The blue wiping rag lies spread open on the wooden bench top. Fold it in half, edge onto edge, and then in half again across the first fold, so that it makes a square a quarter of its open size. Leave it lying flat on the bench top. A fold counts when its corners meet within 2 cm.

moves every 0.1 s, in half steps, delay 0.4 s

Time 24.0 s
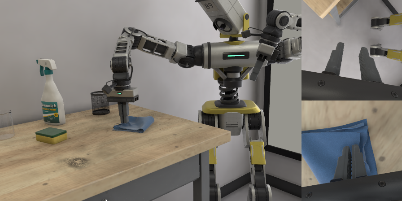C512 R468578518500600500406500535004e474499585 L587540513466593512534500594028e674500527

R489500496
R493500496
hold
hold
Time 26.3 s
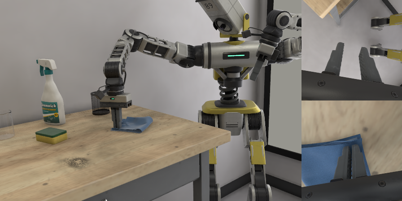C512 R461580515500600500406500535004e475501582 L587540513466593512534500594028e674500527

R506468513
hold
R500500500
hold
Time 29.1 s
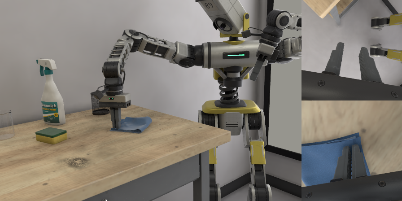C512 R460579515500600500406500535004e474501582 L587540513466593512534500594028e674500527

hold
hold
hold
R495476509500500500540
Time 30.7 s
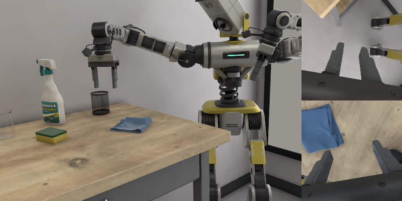C512 R450543534500600500406500535071e471495603 L587540513466593512534500594028e674500527

R561512492500500500460e496512511
R585526490500500500460e495512509
R595538489500500500477
R593546488
R586552488
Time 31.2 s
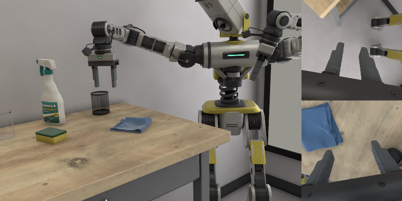C512 R454544534500600500406500535035e471496604 L587540513466593512534500594028e674500527

R578560490
R569566490
R559574486
R548580482
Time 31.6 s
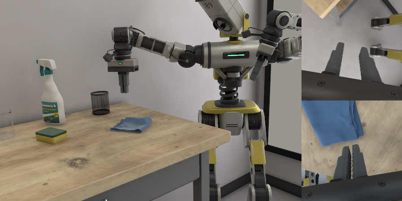C512 R473553531500600500406500535005e471496603 L587540513466593512534500594028e674500527

R526570487
R506552497
R495532501e494518499
R491518504500500500497
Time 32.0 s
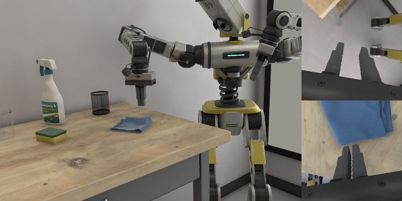C512 R489570528500600500406500535005e472495595 L587540513466593512534500594028e674500527

R486510504
R486504504500500500507
R491502504
hold
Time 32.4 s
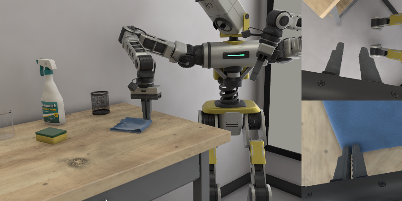C512 R489577528500600500406500535005e472498593 L587540513466593512534500594028e674500527

R500500500
hold
hold
hold
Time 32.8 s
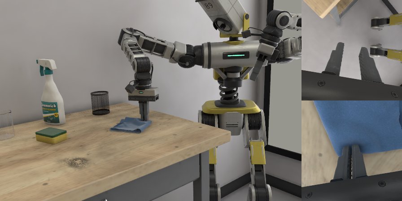C512 R487578529500600500406500535004e471499595 L587540513466593512534500594028e674500527

R500506500503500511500
R500510500507500520512
R496508502507500516500
R491502504503500506521
R483502506
R482502508500500500516
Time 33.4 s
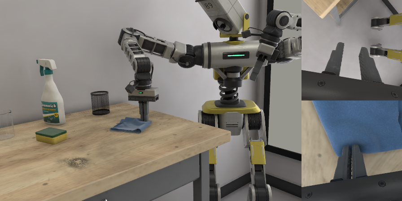C512 R487579529495600502407494535004e473496591 L587540513466593512534500594028e674500527

R482500508
R482502508500500500514
R483500506
R484502507
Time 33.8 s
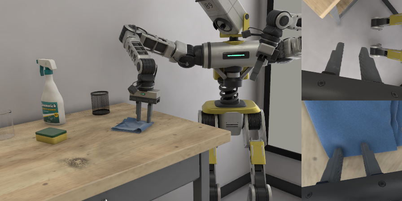C512 R484579529490599504407489535046e473496592 L587540513466593512534500594028e674500527

hold
R496498502
R497486501
R498472499500500500500
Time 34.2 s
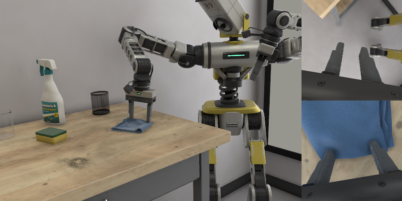C512 R481579531490599504407489535063e472497594 L587540513466593512534500594028e674500527

R501456498497500494500
R502450501497500489500
R500466500498500492500
hold
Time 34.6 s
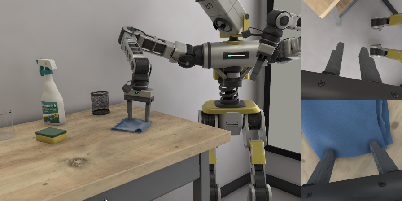C512 R480577531490599504407489535063e472497596 L587540513466593512534500594028e674500527

hold
hold
R491480504
R482456508
